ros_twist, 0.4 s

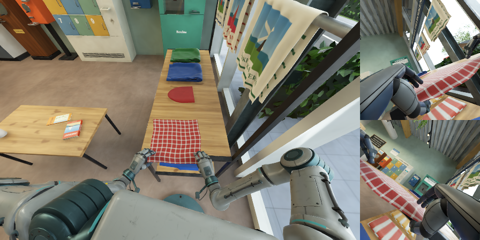R 387 -14 786, 62 38 -68, 58 36 73, 41, tips 15 18 122, 21 75 123, 4 74 123, -12 75 119, -28 78 107. L 332 240 786, 66 -38 -65, -69 4 -73, 42, tips 16 -17 122, 21 -75 123, 4 -74 123, -12 -75 119, -28 -78 107. Camera 122 18 1480, 59 15 -79, 25 -97 0

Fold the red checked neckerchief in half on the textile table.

right_twist: {linear: {x: -0.015, y: -0.003, z: 0.009}, angular: {x: -0.01, y: 0.05, z: 0.00}}
right_gripper: {position: 0.038}
right_thumb: {thumb_x: 0.000, thumb_y: 0.008, thumb_z: 0.000}
right_index: {index_x: 0.000, index_y: 0.000, index_z: 0.000}
right_middle: {middle_x: 0.003, middle_y: 0.000, middle_z: 0.000}
right_ring: {ring_x: 0.000, ring_y: -0.002, ring_z: 0.000}
right_little: {little_x: 0.000, little_y: -0.002, little_z: -0.001}
left_twist: {linear: {x: -0.014, y: -0.003, z: 0.008}, angular: {x: 0.01, y: 0.05, z: 0.00}}
left_gripper: {position: 0.029}
left_thumb: {thumb_x: 0.001, thumb_y: -0.026, thumb_z: -0.004}
left_index: {index_x: 0.000, index_y: 0.019, index_z: -0.002}
left_middle: {middle_x: 0.000, middle_y: 0.009, middle_z: -0.002}
left_ring: {ring_x: 0.000, ring_y: 0.019, ring_z: 0.000}
left_little: {little_x: 0.000, little_y: 0.021, little_z: 0.001}
